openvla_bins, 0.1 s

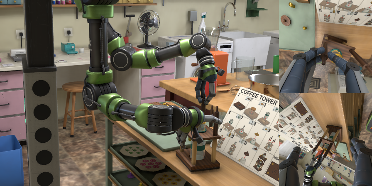R 204 134 1371, 38 42 83, -85 52 12, 126, tips 0 -75 146, 12 74 147, -12 74 147. L 267 31 1667, -7 95 29, 45 29 -85, 6, tips 0 12 145, 12 -10 145, -12 -12 146. Base. Camera 725, 2 -96 -27

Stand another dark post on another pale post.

128 128 128 128 128 128 255 128 128 128 128 128 128 128 128 128 128 129 128 128 128 128 0 128 128 128 128 128 128 128 128 128 128 128 128
